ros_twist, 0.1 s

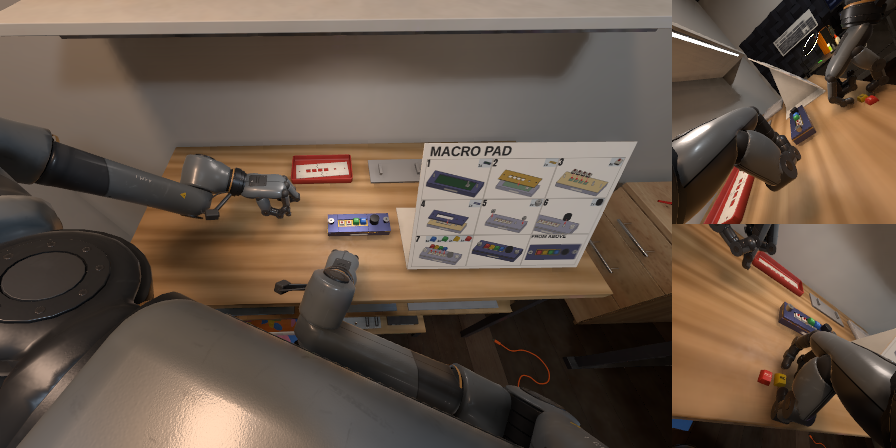R 338 114 3, 0 0 -100, 100 9 0, 15, tips 17 25 107, 26 68 109, 6 44 74, -13 40 67. L 450 287 58, 19 -36 -91, -43 81 -41, 0, tips 34 -48 86, 23 -37 119, 6 -44 75, -13 -40 67. Head 22 56. Camera 116 27 597, 52 21 -83, 37 -93 0

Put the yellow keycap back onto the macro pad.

right_twist: {linear: {x: 0.000, y: 0.000, z: -0.015}, angular: {x: 0.00, y: 0.00, z: 0.00}}
right_gripper: {position: 0.015}
right_thumb: {thumb_x: 0.000, thumb_y: 0.000, thumb_z: 0.000}
right_index: {index_x: 0.000, index_y: 0.000, index_z: 0.000}
right_middle: {middle_x: 0.000, middle_y: 0.000, middle_z: 0.000}
right_ring: {ring_x: 0.000, ring_y: 0.000, ring_z: 0.000}
left_twist: {linear: {x: 0.000, y: 0.000, z: 0.000}, angular: {x: 0.00, y: 0.00, z: 0.00}}
left_gripper: {position: 0.000}
left_thumb: {thumb_x: 0.000, thumb_y: 0.000, thumb_z: 0.000}
left_index: {index_x: 0.000, index_y: 0.000, index_z: 0.000}
left_middle: {middle_x: 0.000, middle_y: 0.000, middle_z: 0.000}
left_ring: {ring_x: 0.000, ring_y: 0.000, ring_z: 0.000}
head: {pan: 0.00, tilt: 0.00}
